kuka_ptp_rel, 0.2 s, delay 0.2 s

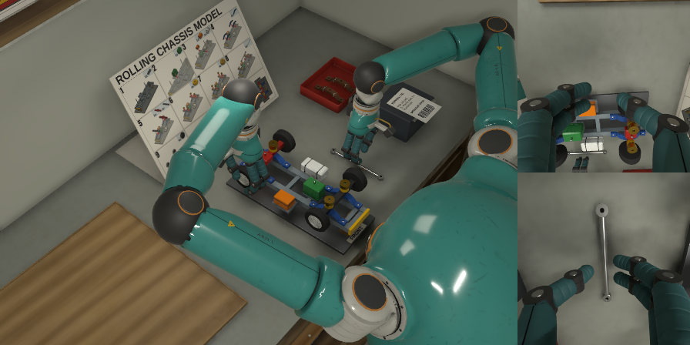R joints 102 85 -72 129 97 -84 -25, 400 -235 48, 0 0 -100, -5 100 0, 22, tips 0 -20 145, 12 19 147, -12 19 147. L joints 136 60 -90 104 -64 86 67, 464 97 173, 1 0 -100, 100 -4 1, 30, tips 0 24 145, 12 -22 146, -12 -23 147. Torso joints 406. Base. Camera -257 808 1315, 46 -49 -74, -73 -68 -1

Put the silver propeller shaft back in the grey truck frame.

L: PTP_REL {A1 -0.08, A2 0.14, A3 0.00, A4 0.00, A5 0.07, A6 0.04, A7 0.32}
L: GRIP(29.3)
